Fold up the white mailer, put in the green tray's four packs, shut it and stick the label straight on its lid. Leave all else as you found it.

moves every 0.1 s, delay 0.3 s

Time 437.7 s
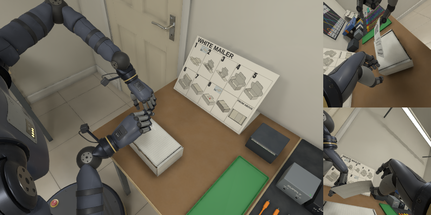C548 R489642359567547558545413519029t515515624i515575626m506543574r490541566l479539560e455668250 L481668393502600498423503563030t515476624i521431625m504431625r488430622l473428609e401587450

R499500501498503498500t500505500i500495499
R499500502495506497500t501513499i501487497m500500498r500500498l500500498
R498500504492508495500t502525496i503477494m500500497r500500497
R497500504490510493500t502525494i503477493m500500497r500500497l501500497
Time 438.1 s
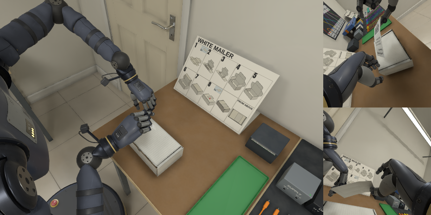C548 R489642359567547558545413519029t515514624i515574626m506543574r490541566l479539560e455669251 L480668393502600498423503563030t515476624i521431625m504431625r488430622l473428609e401587450

R497500504489511493500t502521493i502482493m500500497r500500497l501501497
R497500504489511493500t501509497i501494498m500500497r500500497
R498501505490511493500t500502500i500498501m500500497r500500497l501501498
R497501505490512493500t500499502i500500502m500500497r500500497l500500498
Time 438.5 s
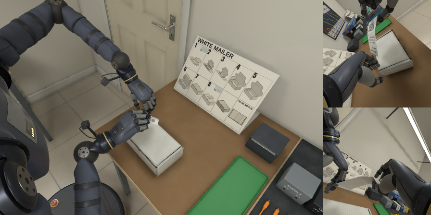C548 R489642360577547543540412524000t516539620i518551619m506543570r490541563l479539557e451673260 L480668393502600498423503563030t515476624i521431625m504431625r488430622l473428609e401587450

R497500505489512493500m500500497l500500498
R498500505489511493500t500502500i500498500m500500497r500501497l500500498
R498501504489511493500t499498501i499502502m500500497l500501498e496502520
R498502504490511493500i499503502m500501499
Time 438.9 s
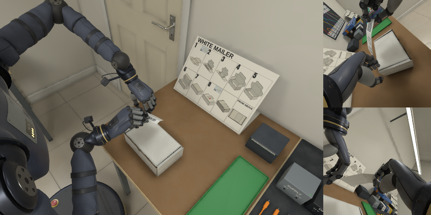C548 R488642361586544524537412530000t516538621i518551621m506543567r490541560l479540554e447675268 L481668393502600498423503563030t515476624i521431625m504431625r488430622l473428609e401587450

R498502504490511493500r500501499
R498501504489511493500t500501500i500499500r500501500
R498500504491509494500t500503500i500497499m500501500r500501499
R499501503494507495500t501504499i501495498m500501499
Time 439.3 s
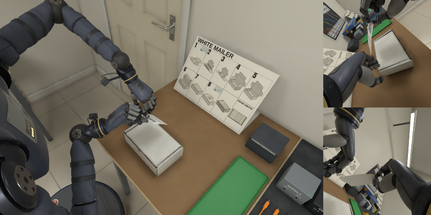C548 R487642362593536500533414539000t515536622i517553623m507544564r490541557l478541552e443677279 L481668393502600498423503563030t515476624i521431625m504431625r488430622l473428609e401587450

Rt501504499i501495498
R500500500499501500500t500498500i500502500
Rt500499501i500501501
Rm500499501r500500501l500500501
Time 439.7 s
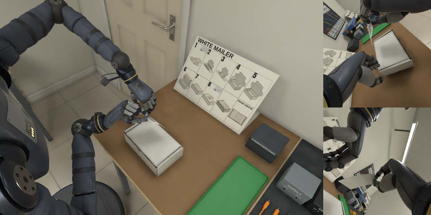C548 R487642363595527485531416545000t516538622i517551623m507545564r490542557l478541551e442677284 L480668394502600498423503563030t515476624i521431625m504431625r488430622l473428609e401587450

Rt500502500i500498500
Rt499497502i498507502m500499510r500498508l501498507
Rt499496502
Rt499496502l500499505
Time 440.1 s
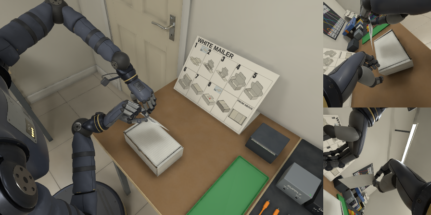C548 R487642363595528484532417545000t516537623i517552624m507545564r490542557l478541552e442677284 L480668393502600498423503563030t515476624i521431625m504431625r488430622l473428609e401587450

Rt500498500l500500502
Rt500499500m500500501r500500502
Rl500500501
hold
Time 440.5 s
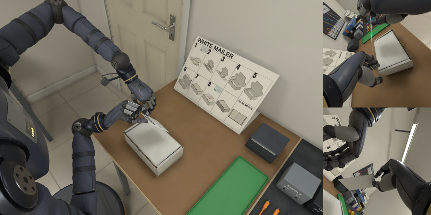C548 R487642363595528485532417545003t515533625i516559626m507544573r490540564l479539558e442677284 L480668393502600498423503563030t515476624i521431625m504431625r488430622l473428609e401587450

hold
Rt500501500
R503505502t500501499
R507514505502499502500t500501499
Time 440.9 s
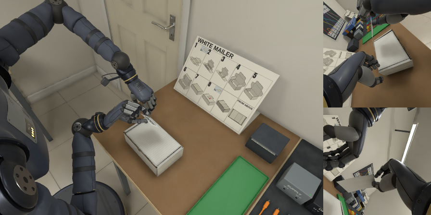C548 R487642363595528485532417545004t515533625i516559626m507544574r490540566l478539560e442677284 L480668393502600498423503563030t515476624i521431625m504431625r488430622l473428609e401587450

R510519507503498502500t500501499
R510520506502498502500
R505518503
R499515499501499501500
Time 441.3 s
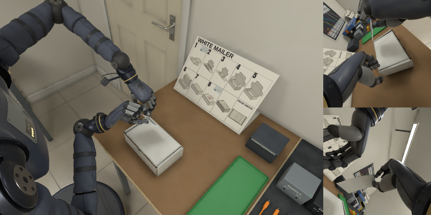C548 R489646365594530486533417544003t515534624i516559626m507544574r490540566l478539560e443677283 L480668393502600498423503563030t515476624i521431625m504431625r488430622l473428609e401587450

R493513495
R491512493t500500501
R490512492
R491512492
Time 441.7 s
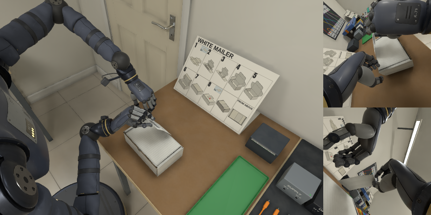C548 R490653365594531488533416543002t515534624i516559626m507544574r490540566l478539560e442677281 L481668393502600498423503563030t515476624i521431625m504431625r488430622l473428609e401587450

R493510494
R497505497t501501500
hold
hold
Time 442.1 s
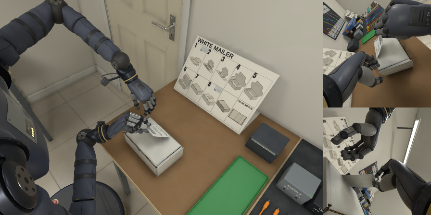C548 R486658362594531488533416543002t515534625i516559626m507544574r490540566l478539560e440677277 L481668393502600498423503563030t515476624i521431625m504431625r488430622l473428609e401587450

hold
R497504496500498500500
R495509493500496500500t500499500
R495512493500496500500e505498485
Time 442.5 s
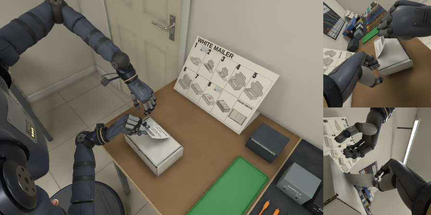C548 R486659362594531488533416543001t516535625i516559626m507544574r490540566l478539560e440677277 L481668393502600498423503563030t515476624i521431625m504431625r488430622l473428609e401587450

R496512494500497500500t499499499
R496512495
R496512496
R497512498
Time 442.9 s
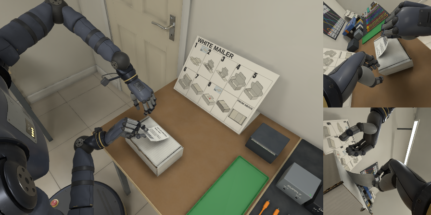C548 R484662360595531492531416545002t515534625i516559626m507544574r490540566l478539560e441677272 L480668393502600498423503563030t515476624i521431625m504431625r488430622l473428609e401587450

R498511498
R499507499
Rt500500501
hold
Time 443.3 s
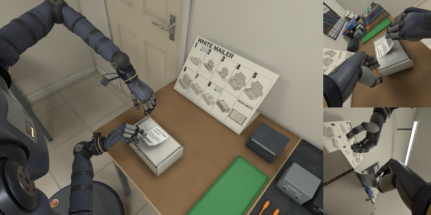C548 R483668358595531493531416545002t515534624i516559626m507544574r490540566l478539560e440677269 L480668393502600498423503563030t515476624i521431625m504431625r488430622l473428609e401587450

hold
hold
L507501491
L516503480
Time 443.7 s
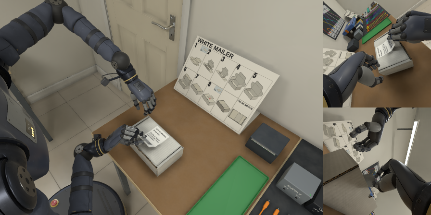C548 R482669358595531493531416545002t515534624i516559626m507544574r490540566l478539560e440677269 L480668393502600498423503563030t515476624i521431625m504431625r488430622l473428609e401587450

L525505469e536497480
L530506463e540496475
L531506460500499499500e540500472
Rt500500499 L528508462
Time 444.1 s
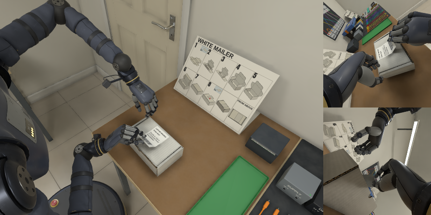C548 R482669358595531493531416545003t515534625i516559626m507544574r490540566l478539560e440677269 L485668388502600498423503563030t515476624i521431625m504431625r488430622l473428609e410587445

R500500500 L520511474
L510514487
L504515495
L501514497
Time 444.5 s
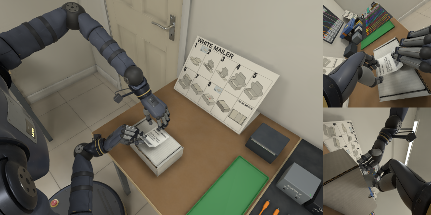C548 R482669358595531493531416545002t515534624i516559626m507544574r490540566l478539560e440677269 L497672372502600498422503563030t515476624i521431625m504431625r488430622l473428609e424589434

L500512498
Rt501501501 Lt501498500
Lt502496499i500501500
Lt502491499i500503500m500501500
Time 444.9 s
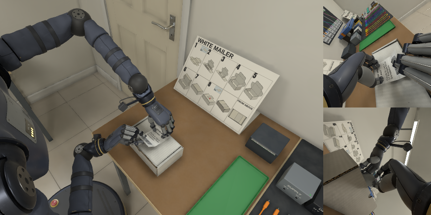C548 R482669358595531493531416545003t515534624i516559626m507544574r490540566l478539560e440677269 L499675369503600498422504562032t514477624i521431625m504431625r488430622l473428609e426591433

Lt503486498i500505499m500503500
R500501499 Lt503483497i500506498m500503499
R499502498
R498503497t501501499 Lt502487498i500501500m500501500
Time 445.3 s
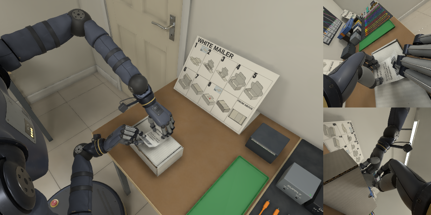C548 R482669358595531493531416545002t515534625i516559626m507544574r490540566l478539560e440677269 L499675369502600498422503562032t513479624i521432625m504431625r488430622l473428609e427591432

R498503497 Lt501494500i500498501
Lt500501501i500497501m500498501
Lt500503501i500496501
Rt498501499 Lt500505501i500496501m500496501
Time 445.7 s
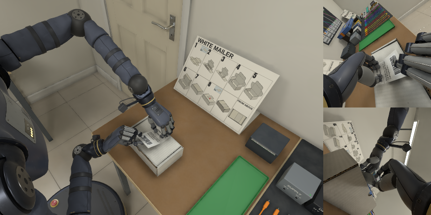C548 R481670357595531493531416545002t516534625i516559626m507544574r490540566l478539560e440677268 L499676369503600498422503563015t515467622i521438623m504435623r488430622l473428609e427591432

hold
Lt500506502i500497501m500498501
R499500499t498501500 Lt500506502
R498500498
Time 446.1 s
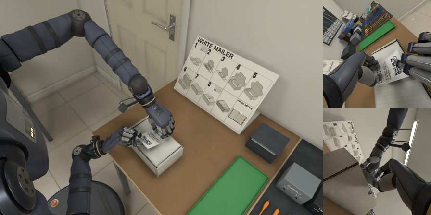C548 R481670357595531493531416545002t517534624i516559626m507544574r490540566l478539560e440677268 L499676369503600498422504562018t515467622i521435624m504434624r488430622l473428609e427591432

R499501497t500499501
R499501498 Lm500498501
R500501499 Lt500507502
hold
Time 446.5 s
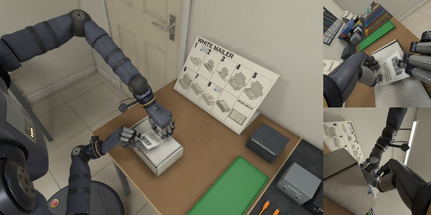C548 R480670356595531494531416545002t515535624i516559626m507544574r490540566l478539560e439677268 L499675369503600498422504562020t515468622i521434625m504433624r488430622l473428609e427591432

Li500497501
hold
Li500498500
hold
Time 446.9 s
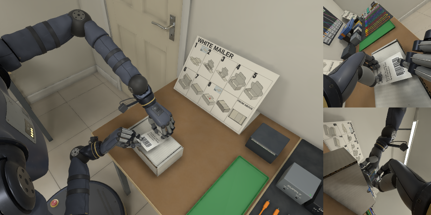C548 R479670356595531493531416545003t515534625i516559626m507544574r490540566l478539560e439677267 L499675369503600498422504562020t515468622i521434625m504432624r488430622l473428609e427591432

hold
R503501501
hold
hold
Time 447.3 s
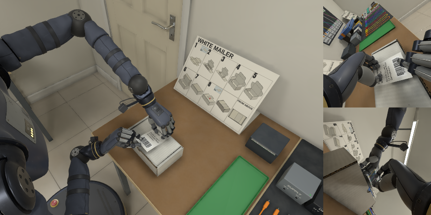C548 R479670356595531493531416545003t515534625i516559626m507544574r490540566l478539560e439677267 L499675369503600498422504562021t515468622i521432625m504432624r488430622l473428609e427592432

R501501500
hold
R501498498t500499500i500502500
R501493494
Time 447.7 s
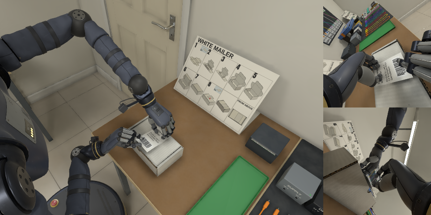C548 R480670356595531493531416545003t515534625i516559626m507544574r490540566l478539560e439677267 L499675369503600498422504562021t515468622i521432625m504432624r488430622l473428609e427591432

R505487487501498501500t500498500i499503500 L498506502
R512483480504496503500 L498498502
R521481475506494505500i500501500 L494493498e499489500
R527482472509491507500 L487491490e499484499
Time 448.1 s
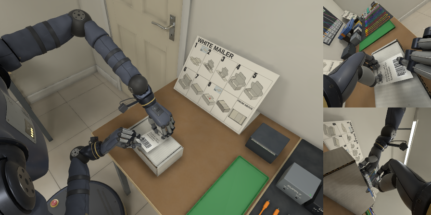C548 R480669354595531493531416545004t515533625i516560625m507544574r490540566l478539560e439676266 L499675369503600498422504562021t515468622i521432625m504432624r488430622l473428609e427591432

R532483471511489508500t501498500i500502500e534472454 L483495485t500502500i500499500e500491499
R537486473511489508500e537465454 L485503486
R542489477510490508500t500494500i499506500 L491510492
R546493482510490508500 L495514497
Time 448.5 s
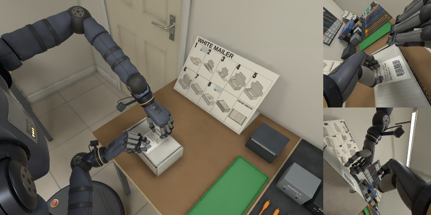C548 R489661344592539508533414540006t515532625i515562625m507544574r490540566l478539560e450668247 L495673366503600498422504563028t515475624i521432625m504431625r488430622l473428609e426587432

R548495484510490508500t500493500i500506500 L498511499
R549497484510490507500t500494500i500505500 L499509500t500500501
R545498485508492507500t500494500i500506500 L499509500
R537499489507494506500 Lt502501501
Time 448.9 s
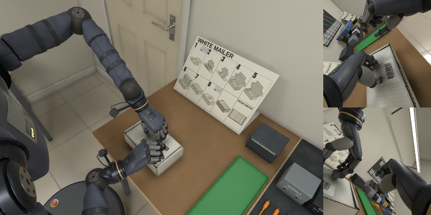C548 R507657335584547528538413532014t515526625i515567625m507544574r490540566l478539560e464651230 L492675363503600498422504562030t514475624i521431625m504431625r488430622l473428609e426590432

R524499494505496504500e511479491
R511500498e507489496
Re502497499 Lt503501501
R501501500 Lt504501501
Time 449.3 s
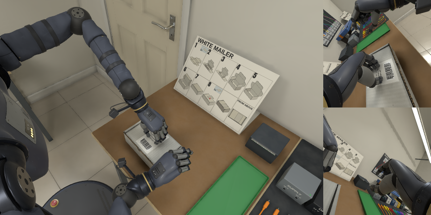C548 R523656330575550543542413526024t515520625i515574626m507544574r490540566l478539560e471637223 L492675363503600498422503562030t513475624i521431625m504431625r488430622l473428609e426589432

hold
L499504500
L497496498
L491492492t505502501
L483494485t501501500
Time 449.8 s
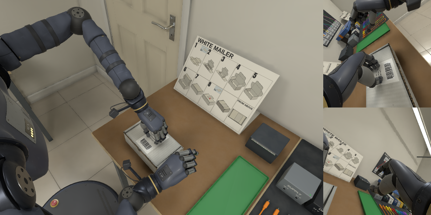C548 R525656329575550544543413526024t515520625i515574626m507544574r490540566l478539560e472636223 L492675363503600498422503563029t513475624i521431625m504431625r488430622l473428609e427589432

L481503484t498500500
L488513491
L497514498e501510500
hold
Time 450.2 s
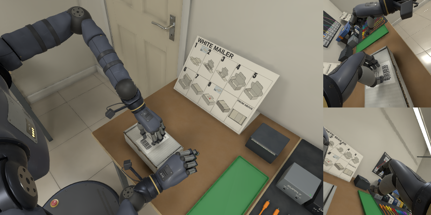C548 R525656329575550544543413526024t515520625i515574626m507544574r490540566l478539560e472636223 L487674359503600498422503563031t517476625i521431625m504431625r488430622l473428609e425592434

L500509501t500499500
Lt500499500
hold
hold
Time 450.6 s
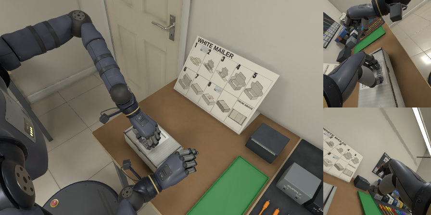C548 R525656329575550544543413526024t515520625i515574626m507544574r490540566l478539560e471636223 L485676357503600498422504563031t515476624i521431625m504431625r488430622l473428609e426593433

L500496501
L499483503t501503500i500496500m500496500r500496500l500497500
L491475515499498498500
L479475529498496497500t500504500i500496500m500496500r500496500l500496500
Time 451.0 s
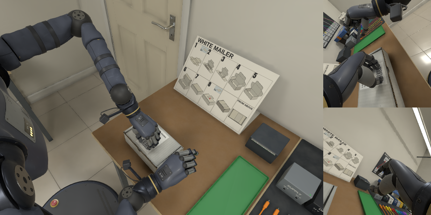C548 R525656330575550544543413526024t515520625i515574626m507544574r490540566l478539560e471636223 L485676357502600498422503563030t514476624i521431625m504431625r488430622l473428609e426592433

L471477539497495496500t500506500i500495500m500495500r500495500l500494500e454487532
L469477542498495496500l500496500e447485532
L468479542498495497500t500508500i500493500m500493500r500493500l500493500
L470481541498495498500t500503500i500497500m500497500r500497500l500497500
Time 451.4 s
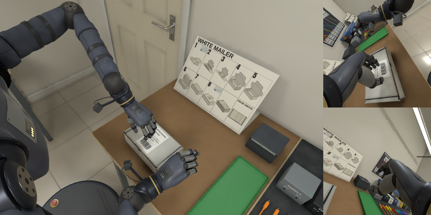C548 R525656329575550544543413526024t515520625i515574626m507544574r490540566l478539560e471636223 L479666365505600496420506559038t515479624i521426625m504426625r488426622l473424609e418588440

L475484534498496498500t500507500i500494500m500494500r500494500l500495500
L481488525498497498500l500496500
L490494514t500504500m500496500
L497498505
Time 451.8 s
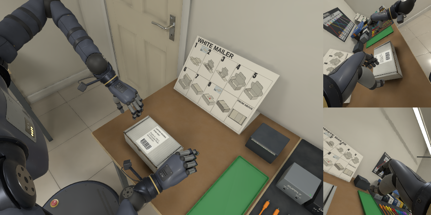C548 R525656330575550544543413526024t515520625i515574626m507544574r490540566l478539560e471636223 L466657384512599494416513552052t515487624i521420625m504420625r488419622l473417609e389582454

hold
hold
L509504496501501501500t500498500i500501500r500502500l500502500
L520508492501502502500t500492500i500504500m500502500r500506500l500506500
